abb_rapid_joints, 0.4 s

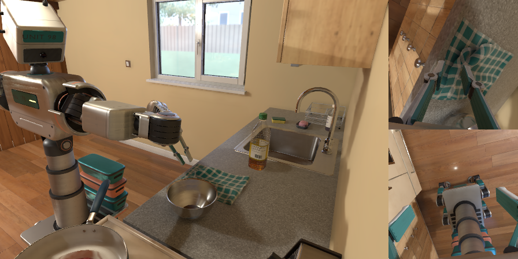R joints 123 9 -101 98 -87 98 -126, 418 17 1143, 0 0 -100, 0 -100 0, 144. L joints 130 92 59 139 75 133 -79, -255 550 975, -11 52 -84, -28 80 53, 33. Torso joints 328. Camera 565 1110 1499, -79 -50 -35, -54 84 1
T_ROB_R: MoveAbsJ [123.4,8.6,-100.7,98.4,-87.4,97.5,-125.5], vmax, fine, tool0;
T_ROB_R: g_MoveTo 143.9;
T_ROB_L: MoveAbsJ [130.0,92.0,59.5,138.7,74.6,132.8,-79.0], vmax, fine, tool0;
T_ROB_L: g_MoveTo 32.9;
Set_torso [328.3];

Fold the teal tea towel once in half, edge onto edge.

T_ROB_R: g_MoveTo 144.0;
T_ROB_L: MoveAbsJ [124.7,83.1,56.7,125.4,67.3,109.4,-25.6], vmax, fine, tool0;
T_ROB_L: g_MoveTo 37.4;
